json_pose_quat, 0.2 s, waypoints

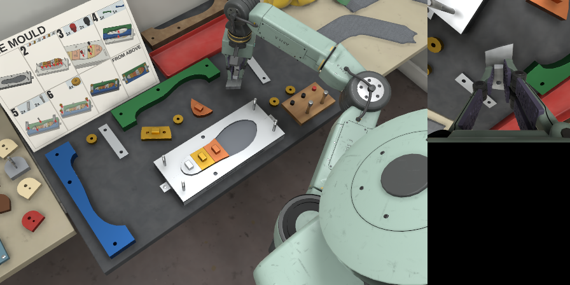R 730 -230 78, 0 0 -100, 75 66 0, 16. Base. Camera 143 312 1038, 39 -31 -87, -60 -80 2
{"arm": {"position": [0.730, -0.230, 0.078], "rotation": [0.000, -0.415, -0.910, 0.001], "gripper": 0.016}, "base": [0.000, 0.000, 0.000]}

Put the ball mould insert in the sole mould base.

{"arm": {"position": [0.719, -0.220, 0.086], "rotation": [0.000, -0.489, -0.872, 0.001], "gripper": 0.007}}
